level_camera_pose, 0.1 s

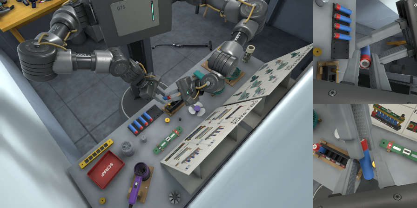R -13 732 480, 60 79 -11, -17 0 -99, 30. L 13 718 474, -78 61 13, -38 -63 68, 17. Base. Camera 924, -5 85 52, 100 6 0
R497683370560579489483500401030 L503679368422561513462437568017 B500500500

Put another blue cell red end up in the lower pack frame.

R494680370559580489482500402030 L506678369424563513460438568000
